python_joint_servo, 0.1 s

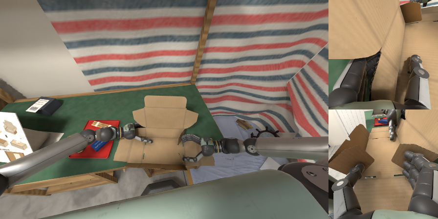R joints 51 83 -110 121 4 30 126, 325 -164 784, 21 93 -31, 97 -22 0, 88, tips 0 -53 145, 23 52 147, 0 53 147, -23 53 147. L joints 43 52 -78 101 -19 22 115, 481 27 776, 14 -94 -32, -96 -4 -29, 61, tips 0 74 146, 23 2 142, 0 -5 146, -23 -3 145. Torso joints 656. Base. Head -10 50. Camera 127 -14 1378, 63 -11 -77, -17 -99 0
right.servo_j([0.891, 1.441, -1.923, 2.114, 0.076, 0.521, 2.207])
right.gripper.move(0.088)
right.move_thumb(0.000, -0.053, 0.145)
right.move_index(0.023, 0.052, 0.147)
right.move_middle(0.000, 0.053, 0.147)
right.move_ring(-0.023, 0.053, 0.147)
left.servo_j([0.754, 0.911, -1.358, 1.767, -0.324, 0.383, 2.015])
left.gripper.move(0.061)
left.move_thumb(0.000, 0.074, 0.146)
left.move_index(0.023, 0.002, 0.142)
left.move_middle(0.000, -0.005, 0.146)
left.move_ring(-0.023, -0.003, 0.145)
torso.move(0.656)
base.move(0.000, 0.000, 0.000)
head.move(-0.173, 0.873)

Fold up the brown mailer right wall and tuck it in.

right.servo_j([0.893, 1.420, -1.916, 2.140, 0.077, 0.476, 2.216])
right.gripper.move(0.089)
right.move_thumb(0.000, -0.054, 0.145)
right.move_index(0.023, 0.053, 0.147)
right.move_ring(-0.023, 0.053, 0.146)
left.servo_j([0.743, 0.911, -1.368, 1.767, -0.303, 0.363, 1.968])
left.gripper.move(0.062)
left.move_thumb(0.000, 0.075, 0.145)
left.move_index(0.023, 0.004, 0.141)
left.move_middle(0.000, -0.004, 0.146)
